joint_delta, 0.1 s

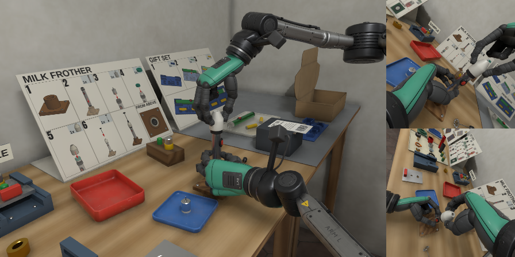R joints 83 29 -73 95 72 -64 9, 531 33 179, 0 0 -100, 58 82 0, 22, tips 13 27 124, 26 63 125, 9 66 126, -10 43 56, -22 41 51. L joints 5 23 -34 111 -46 -29 147, 528 37 82, 63 -75 -18, -77 -64 0, 15, tips 21 -31 124, 27 -62 125, 3 -61 124, -10 -43 56, -22 -42 51. Torso joints 239. Base. Camera 196 570 383, 56 -75 -34, -81 -59 -2

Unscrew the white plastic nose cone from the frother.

R499501499500499501500486t508539481i495481493m497479490r500500500l501500501 L501499500501500500500485t503459478i493523490m502520490r500500500l500500500
